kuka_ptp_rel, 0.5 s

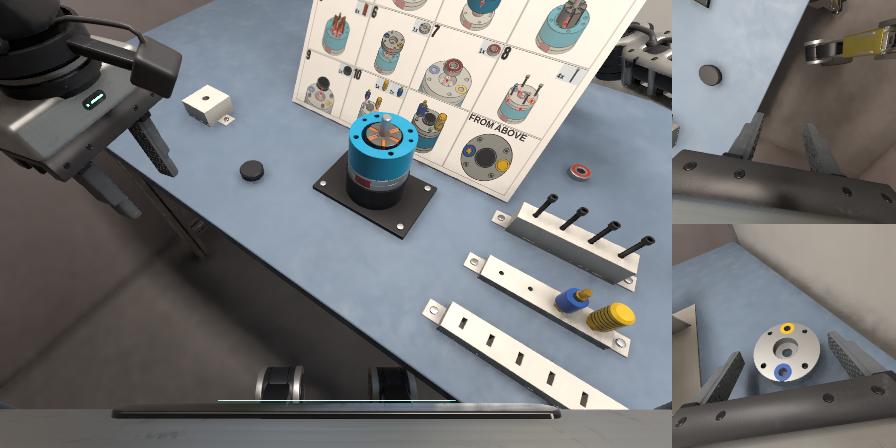R joints 76 42 -91 43 -32 32 -69, 713 -322 31, 74 46 -48, 53 -85 -1, 106. L joints 108 59 -93 132 -75 93 -38, 313 199 123, 0 0 -100, -93 36 0, 50. Torso joints 305. Base. Head 0 57. Camera 110 0 364, 54 0 -84, 0 -100 0

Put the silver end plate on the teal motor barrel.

R: PTP_REL {A1 -1.14, A2 -3.35, A3 1.26, A4 -5.14, A5 0.45, A6 1.28, A7 -2.19}
R: GRIP(109.0)
